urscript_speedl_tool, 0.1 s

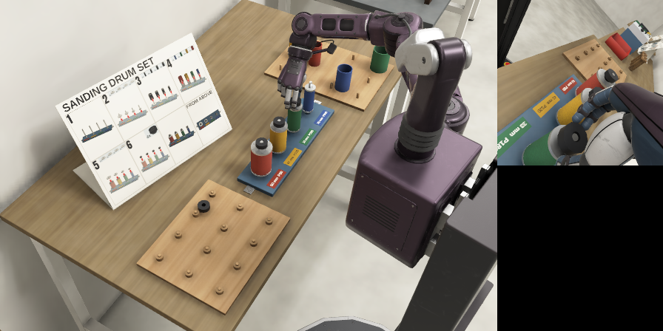R 122 987 1122, -1 100 -1, -38 -1 -92, 38, tips 13 13 105, 20 64 105, 5 65 105, -8 34 55, -18 33 50. Base. Camera 1107, 0 74 67, 100 0 0

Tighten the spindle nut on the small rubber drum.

speedl(in_tool([0.005, -0.001, -0.001, 0.00, 0.00, 0.00]), a=5)
rq_move(134)
set_thumb([0.000, 0.000, 0.000])
set_index([0.000, 0.000, 0.000])
set_middle([0.000, 0.000, 0.000])
set_ring([0.000, 0.000, 0.000])
set_little([0.000, 0.000, 0.000])
set_base([0.000, 0.000, 0.00])
